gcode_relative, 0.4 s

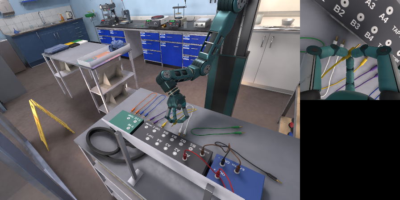R 551 -64 909, 32 13 -94, 15 -98 -8, 11, tips 0 -14 137, 10 6 135, -13 7 136. Base. Camera 1043 224 1503, -59 -54 -60, -59 79 -12

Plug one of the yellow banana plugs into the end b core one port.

G91 G1 X12.7 Y27.1 Z13.9 A8.0 B8.1 C-10.2 S7.0
